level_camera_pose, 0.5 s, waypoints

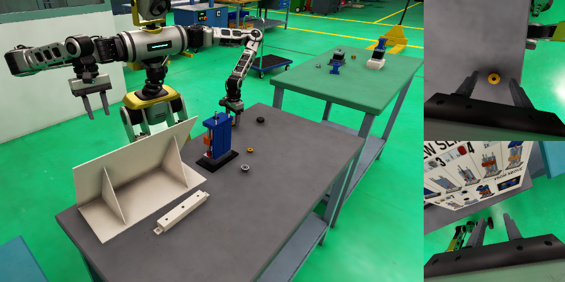R -367 410 792, 8 99 -11, -81 0 -59, 40. L 105 680 1222, 0 100 0, -54 0 84, 67. Base. Camera 703, 0 55 84, 100 0 0
R408603448508599489419500441040 L526670555500600500446500584067 B500500500

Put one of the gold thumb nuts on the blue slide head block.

L526671555500600500446500584043
